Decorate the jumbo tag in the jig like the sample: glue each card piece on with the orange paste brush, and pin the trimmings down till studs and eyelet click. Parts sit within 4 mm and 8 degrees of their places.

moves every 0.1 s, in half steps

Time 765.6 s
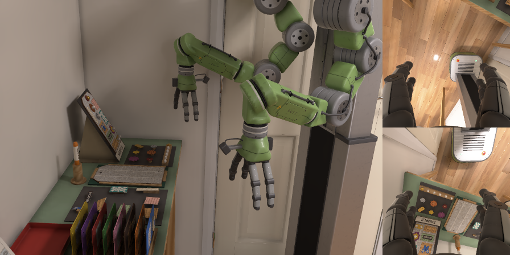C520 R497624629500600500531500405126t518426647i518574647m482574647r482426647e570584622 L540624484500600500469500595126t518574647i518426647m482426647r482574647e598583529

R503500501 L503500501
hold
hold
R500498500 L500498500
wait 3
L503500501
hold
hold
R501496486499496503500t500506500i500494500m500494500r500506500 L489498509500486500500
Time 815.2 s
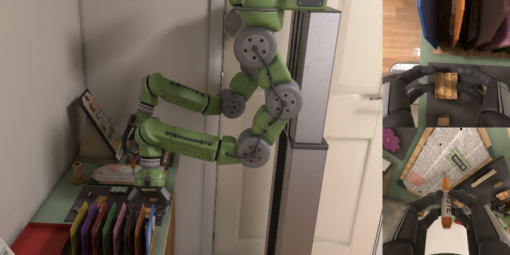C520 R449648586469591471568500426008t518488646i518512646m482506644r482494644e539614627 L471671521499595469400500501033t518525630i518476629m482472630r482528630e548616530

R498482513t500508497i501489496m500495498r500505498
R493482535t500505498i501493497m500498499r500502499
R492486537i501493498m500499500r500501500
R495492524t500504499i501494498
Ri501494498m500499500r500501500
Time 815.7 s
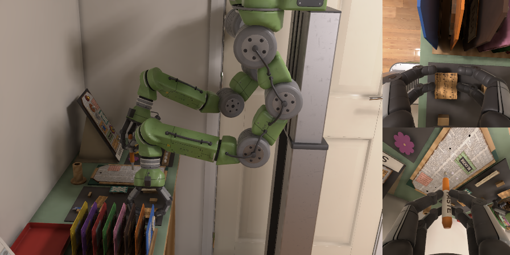C520 R448645592469590471568500426009t518488646i518513647m482507645r482493645e538613627 L471671521499595469400500501033t518525630i518476629m482472630r482528630e548616530

Rt500503499i501494498m500499500r500501500
R502498499i501495498m500500499r500500499
Ri501495498
Ri501495498
Ri501495498
hold
Rt500504498i501494498m500499500r500501500
R502494508t500505498m500498500r500502500 L502494499
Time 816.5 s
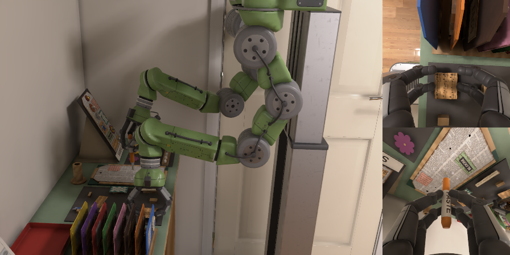C520 R448645592469590471568500426009t518488647i518513647m482507644r482493644e538613627 L471671521499595469400500501033t518525630i518476629m482472630r482528630e548616530

R505488525i501493498 L502484499
R510484548 L501476502
R513488572 L501474509
R513492588i501494498m500499500 L497482523
R512494595t500504499r500501500 L488490542
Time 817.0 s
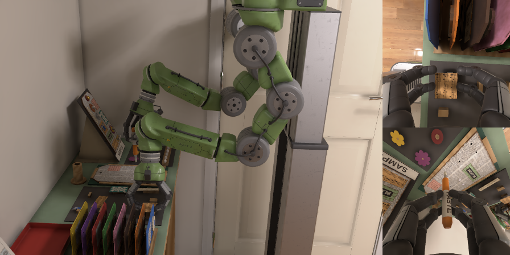C520 R450642605469590471568500426009t518488646i518512647m482507645r482493645e541613629 L471666523499595469400499501033t518525630i518476629m482472630r482528630e547615530

R510494592 L478498564500502500500
R510496580t500505498i501493497m500498499r500502499 L469500584
R510498564t500504498r500501499 L465500598
R511500549i501494497m500499499 L465500605502502499500
R508500533i501495498 L469500607
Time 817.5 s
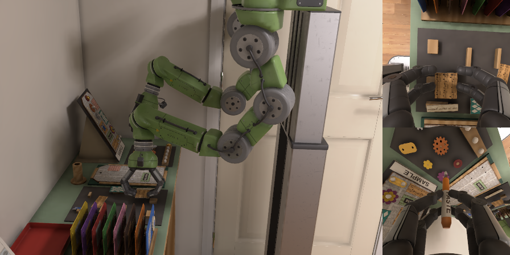C520 R452642624469590471568500426009t518488647i518512647m482507645r482493645e543612630 L463666545499595468400500503033t518525630i518476629m482472630r482528630e534615534

R505500516 L469500607
L469500605501502502500
L467500601
L470502590503502501500
L473502576
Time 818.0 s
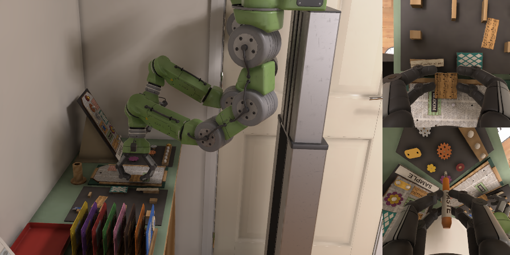C520 R452642626469590471568500426009t518488646i518512647m482507645r482493645e543612630 L455667571499595468400500504033t518525630i518476629m482472630r482528630e519612547

L480506556
L488514535
L496518516
L500510504
hold
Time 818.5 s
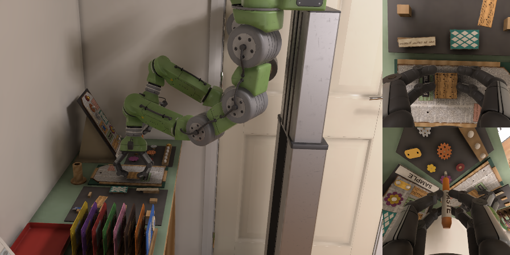C520 R452642626469590471568500426009t518488646i518512647m482507645r482493645e543612630 L452670580499595468400500504033t518525630i518476629m482472630r482528630e514610553

hold
hold
hold
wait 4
R502498496
hold
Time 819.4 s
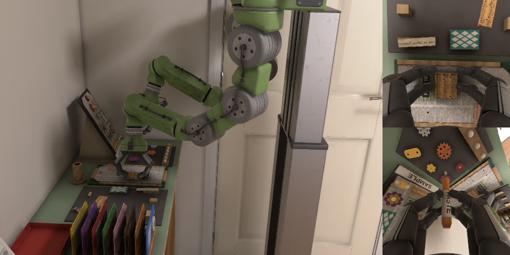C520 R453642626469590471568500426009t518488646i518512647m482507645r482493645e543612630 L452670580499595469400500504033t518525630i518476629m482472630r482528630e514611553

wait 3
L501500497500502500500
L500502496m500504499r500496499
L500502493500502500500t500502501i500498502m500502500r500498500
L501502495t500506503i500493504m500497502r500503502
Lt500508504i500490505m500494504r500507504
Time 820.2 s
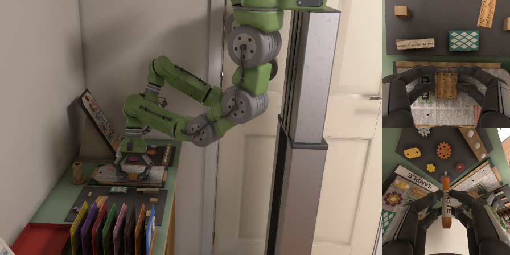C520 R453642626469590471568500426009t518488646i518512647m482507645r482493645e543612630 L452671579498595469400500506038t518528631i518474631m482472631r482528631e514611552

Lt500507503i500491503m500493503r500507503
hold
Lm500494502
Lr500502501
Lm500494502
Lm500494502r500501500
Lm500494502
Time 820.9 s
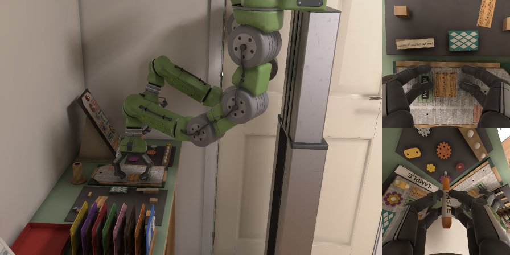C520 R453642626469590471568500426009t518488646i518512647m482507645r482493645e543612630 L451670579498595469400500505053t518534634i518465634m482467633r482535634e514611552

L503500498m500494502
L503488498
R501500495 L500478496t500498498i500503497m500501498r500497497
R502498476 L489474486501500502500t500491497i500509497m500511496r500491497
R499500452 L476482472505498501500t500488497i500512497m500514496r500488497
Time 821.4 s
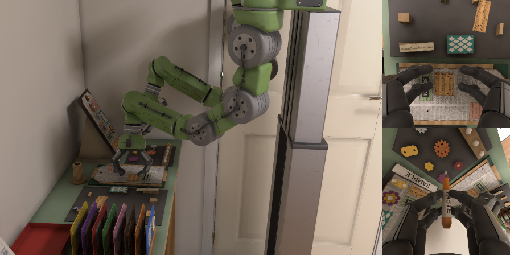C520 R452642623469590471568500426009t518488646i518512647m482507645r482493645e543612630 L450667577498595470400500505042t518529632i518471631m482469632r482530631e514610552

R496502428 L459492455508498502500t500501501i500501500m500501500r500499500
R496504411 L444500441510498501500t500501498i500502498m500502498r500498498
R494502401e490510494 L435504430512498500500t500504499i500503500m500504499r500496500e483496487
R493502399t500506498i501493498m500497499r500503499 L432506424514496501500t500495499m500506499
R493502399i501491497m500496499r500504499 L430508418514496503500t500496500i500501500m500502500r500499500
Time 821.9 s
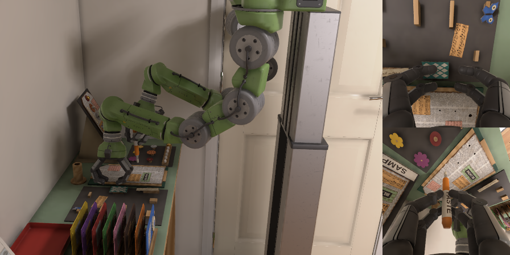C520 R450643600469591472568500426008t518488646i518512647m482507645r482493645e542613629 L434667561499598480400499502034t518526631i518477631m482476630r482523631e508609546

R494502401t500507497i500490496m500495498r500505498 L429504416514496503500t500495499i500503499m500502499r500498499
R494500413t500507497i500489496m500494498r500506498 L435502418514498503500t500499500i500501500m500501500r500499500
R495500429 L441500424514498503500t500501500r500498500
R497510453m500495498r500505498 L447500431511498503500t500499500i500504499m500505499r500495499
R501516474t500506498i500492497m500497499r500503499 L453500444508496502500t500499500i500501500m500501500r500499500
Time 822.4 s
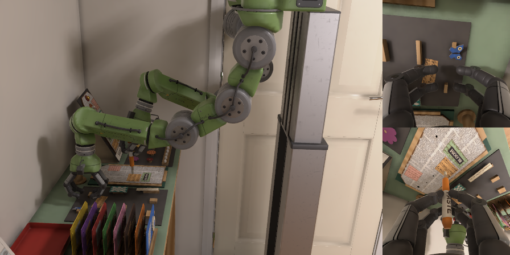C520 R449645581469591472568500426007t518489646i518512647m482506645r482494645e537613625 L418669542498600491400498500029t518524630i518479630m482479630r482520630e497606538

R503512489t500504499i500495498m500499500r500501500 L468506461507498503500t500497499i500504499m500503499r500497499
L481512476t500499501i500498501m500498501r500502501
Rr500501499 L493508488
Rt500497501i500503501m500504501r500496501 Lt500500501
hold
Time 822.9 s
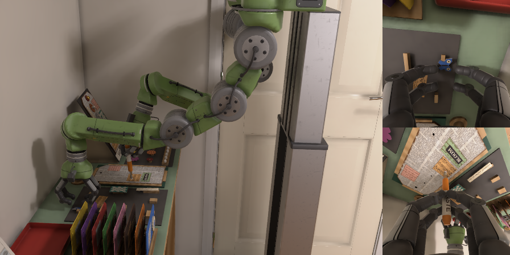C520 R449646581469590471568500426002t518491646i518509646m482508646r482491646e537614625 L414670537497600493400497499029t518523631i518478631m482478630r482521631e493604535

L503498501500500500500r500501500
Ri500501501
hold
hold
hold
L503482501
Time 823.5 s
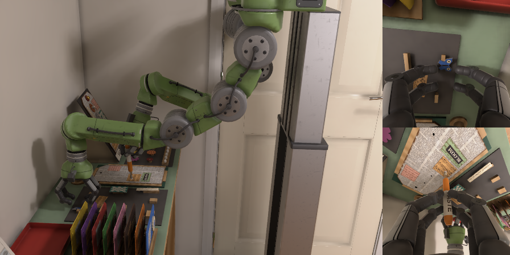C520 R449646581469590471568500426006t518489646i518511647m482510646r482489646e537614625 L414670537497600493400497499029t518522631i518478631m482478630r482522631e493604535

L504464500500498500500t500502500i500498500m500498500r500502500
L514454501502490499500
L532458502505478497500
L559456505510458497500
L582454509513442499500
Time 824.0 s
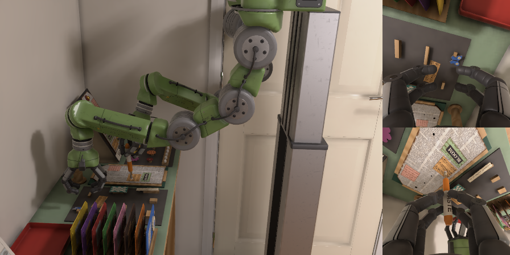C520 R449646581469590471568500426006t518489646i518511647m482511646r482489646e537614625 L422659538499600498402498478032t518524631i518476631m482476631r482524631e498605534

L598464512521432504500
L605478512526430508500
L609492514527428514500
L609500519526428517500
L605504524524428521500
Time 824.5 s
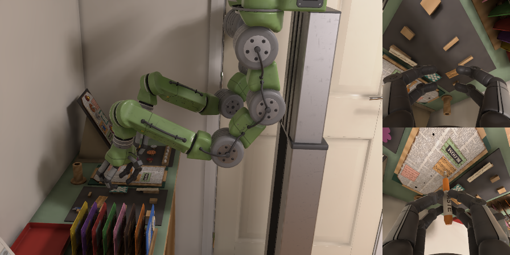C520 R449646581469590471568500426006t518489646i518511647m482511646r482489646e537614625 L448655543482597514434499425033t518524631i518476631m482476631r482524631e528617531

L599506529522430524500
L585508545518432531500
L568510560516438535500
L547514579513448541500
L530518594512458547500
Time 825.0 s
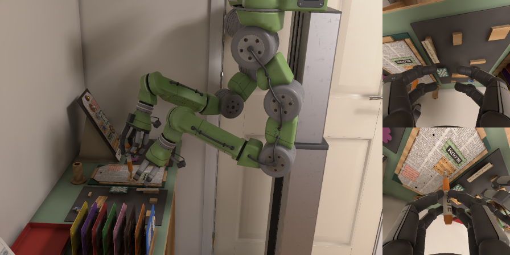C520 R449646581469590471568500426006t518489646i518511647m482511646r482489646e537614625 L464657557447585507483498402033t518524631i518476631m482476631r482524631e564620523

L518520604510464548500
L510522606507468547500
L501520599503470545500
L495516585502474538500
L485512560500482528500
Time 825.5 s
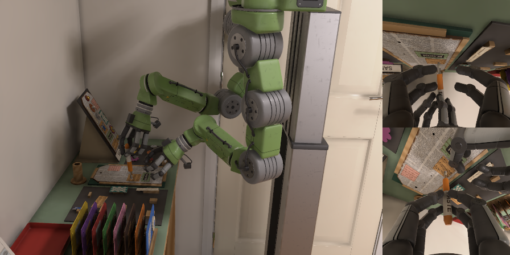C520 R449646581469590471568500426006t518489646i518511647m482511646r482489646e537614625 L464662580420559491511499401033t518524631i518476631m482476631r482524631e552623516

L478514534499490514500
L472514512
L470512501
L477508497
hold
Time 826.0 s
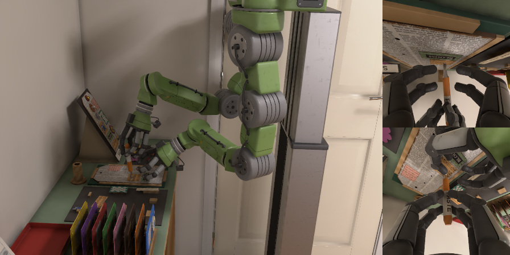C520 R449646581469590471568500426006t518489646i518511647m482511646r482489646e537614625 L457665582418556489513499401033t518524631i518476631m482476631r482524631e548624523

hold
hold
hold
L502498499501500502500
hold
L495500499
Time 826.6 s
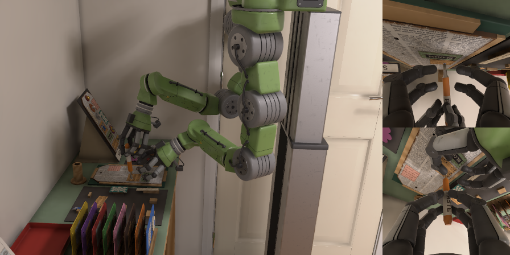C520 R449646581469590471568500426006t518489646i518511647m482511646r482489646e537614625 L457665582418556489513500401033t518524631i518476631m482476631r482524631e548624523

L486500499
L480502498
L477502497
L479502496
L479500496
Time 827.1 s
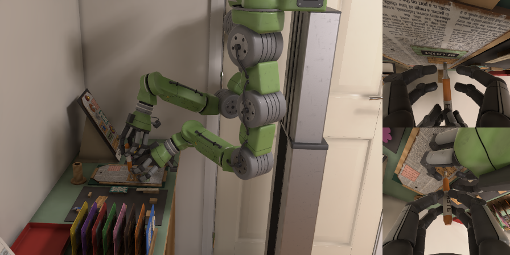C520 R449646581469590471568500426006t518489646i518511647m482511646r482489646e537614625 L451665582418556489513500401033t518524631i518476631m482476631r482524631e547625525

L486500497
L493500497
hold
hold
Lt500495500i500504500m500503500r500496500
Lt500490500i500509500m500509500r500491500
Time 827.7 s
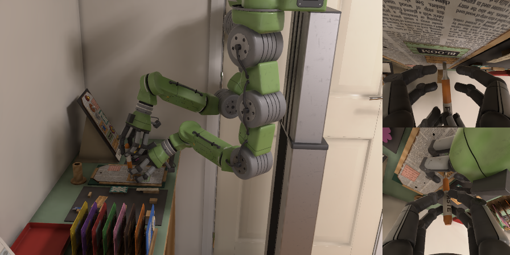C520 R449646581469590471568500426006t518489646i518511647m482511646r482489646e537614625 L449666581418556489513500401032t518524631i518476631m482476631r482524631e547625526

Lt500497500i500504500m500504500r500496500
Lt500498498i500503498m500503498r500497498
Lt500501500i500503500m500502500r500497500
Lt500498500i500505500m500504500r500495500
Lt500497501m500504501
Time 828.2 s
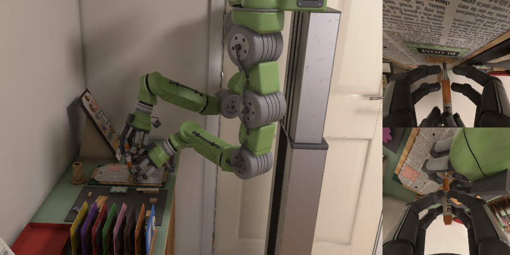C520 R449646581469590471568500426006t518489646i518511647m482511646r482489646e537614625 L449666581418556489513500401019t518518630i518483630m482482630r482517630e547625526

Lt500496500i500504500m500504500r500496500
Lt500496500m500500501r500499500
Lt500500499i500501499m500502499r500498499
Lt500499498i500504498m500505497r500495497
Li500504498m500506497
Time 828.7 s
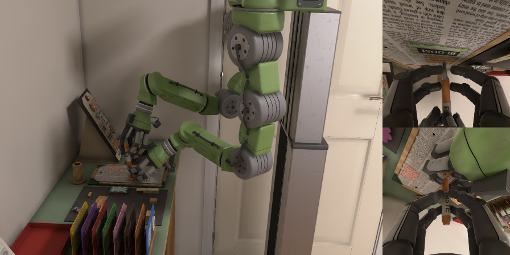C520 R449646581469590471568500426006t518489646i518511647m482511646r482489646e537614625 L449666581418556489513500401010t518514630i518488630m482485631r482514630e547625526

Lt500498499i500504498m500507497r500494497
Lm500506498r500494498
hold
Li500501500
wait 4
Rt500496500i500504500m500504500r500496500
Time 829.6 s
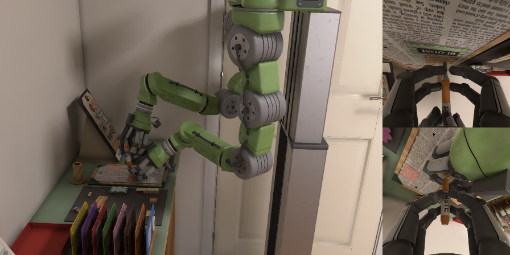C520 R449646581469590471568500426006t518489646i518511647m482511646r482489646e537614625 L449666581418556489513500401004t518512629i518493628m482486631r482513630e547625526

Rt500491500i500509500m500510500r500490500
Rt500490500i500510500m500511500r500489500
Ri500508500
hold
hold
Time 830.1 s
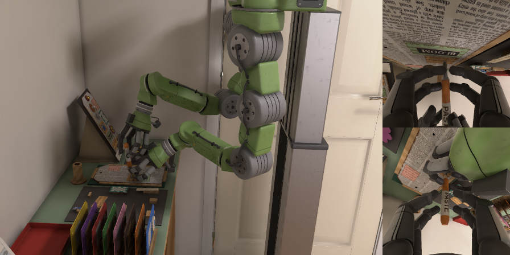C520 R449646581469590471568500426028t518478647i518522647m482522646r482478646e537614625 L449666581418556489513500401004t518512629i518493628m482485631r482513630e547625526

R502500499
R497502495502500496500
R493504492505500492500
R490504492507500491500
R489504493507500491500
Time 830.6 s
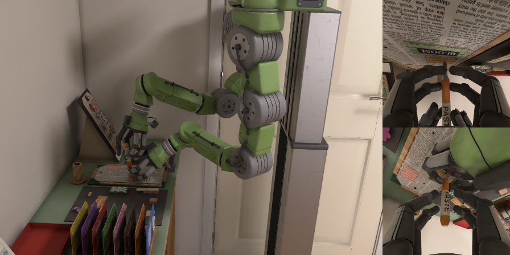C520 R447647580473592473568499426028t518478647i518522647m482522646r482478646e533613623 L449666581418556489513500401004t518512629i518493628m482485631r482513630e547625526

R488506491507500491500
R489504490507500491500
R496502493
hold
hold
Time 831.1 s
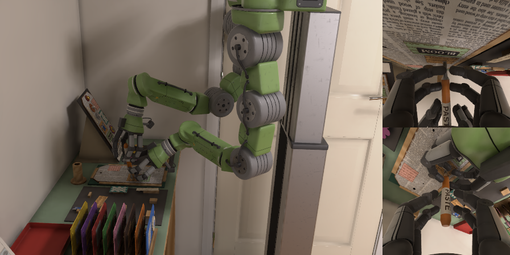C520 R445648578478595477568498426028t518478647i518522647m482522646r482478646e527611621 L449666581418556489513500401004t518512629i518493628m482485631r482513630e547625526

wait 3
R501500502
hold
hold
Ri500499500
Rt500506500i500493500m500495500r500506500
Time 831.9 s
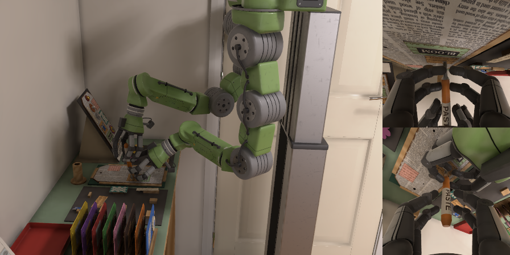C520 R445648578478595477568498426028t518478647i518522647m482522646r482478646e527611621 L449666581418556489513500401004t518512629i518493628m482485631r482513630e547625526

Rt500511500i500489500m500489500r500511500
Rt500503499i500495498m500496499r500504499
Rt500508497i500487495m500488496r500512496
Rt500501500i500499500m500497500r500503500
Rt500498501i500502501 Lm500506497
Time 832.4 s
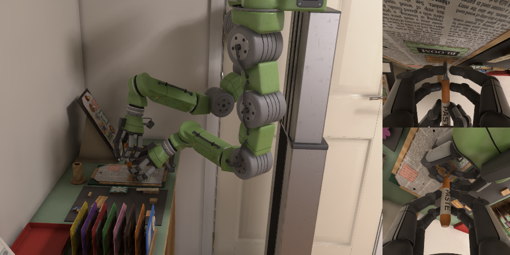C520 R445648578478595477568498426013t518485646i518514646m482511644r482490644e528611621 L449665581418556489513500401004t518512629i518493628m482485631r482513630e547625526

Rt500499500i500500501m500504502r500497502
Rt500506497i500490496m500494497r500507497
Rt500514494i500480491m500484492r500517492
Rt500517493i500477489m500480490r500520490
Rm500485493
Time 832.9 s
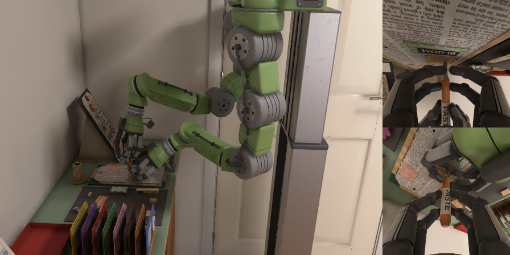C520 R445648578478595477568498426010t518487645i518513646m482506643r482495643e528611621 L449665581418556489513500401004t518512629i518493628m482485631r482513630e547625526

Rt500515494
Rt500514494
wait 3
Lt500503500i500495501m500502498r500499498
Lt500508502i500488503m500495500r500506500
Lt500511502i500485502m500491500r500510500
Li500488502m500491501r500510501
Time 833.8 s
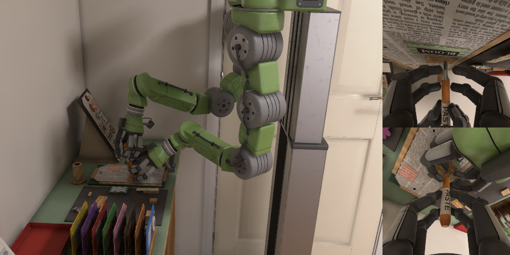C520 R445648578478595477568498426010t518487646i518513646m482506643r482495643e528611621 L449666581418556489513500401021t518519630i518483630m482482631r482518630e547625526

Lm500494500
Li500497500r500503500
hold
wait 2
L505498501
L521498504
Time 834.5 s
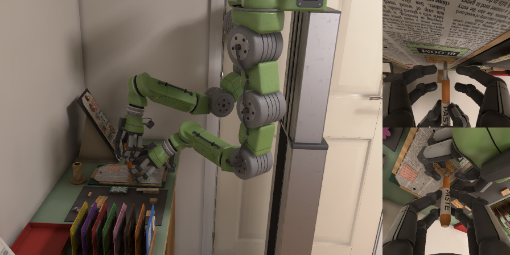C520 R445648578478595477568498426010t518487646i518513646m482506643r482495643e527611621 L450665581418556489513500401032t518524631i518476630m482476631r482524630e547625526

L537496504
L546494503
L548488499501502497500
L551480484501508490500
L545474459500514481500
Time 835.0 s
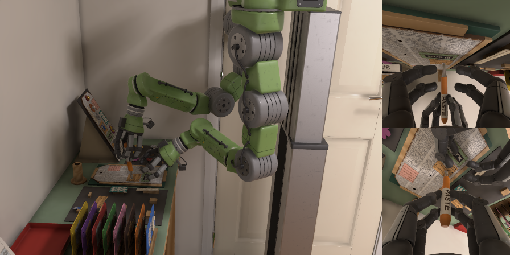C520 R445648578478595477568498426010t518487646i518513646m482506643r482495643e527611621 L461663581419558491511500401032t518524631i518476630m482476631r482524630e550624519

L526474426499524468500
R502496499 L507474403500530458500
R504490500 L499474393498534454500
R507486503499500503500 L495474398494536455500t500498500
R512488509495500508500 L482478411491542457500t500496499i500504499m500504499r500496499
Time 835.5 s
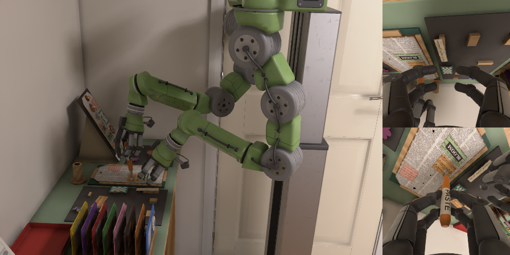C520 R446647578477595477568499426010t518487646i518513646m482506643r482495643e528611621 L464658558445583508484500401031t518523631i518476630m482476631r482524630e567619519

R515492514493502511500 L466484423488548456500t500499500i500502500m500502500r500498500
R515498514491500512500 L451490441485556463500t500498499i500503499m500503499r500497499
R513502511492500510500 L440496459484562470500t500501500i500500501m500500501r500500501
R511504507494500506500 L430502472483566475500
L422504479479566477500
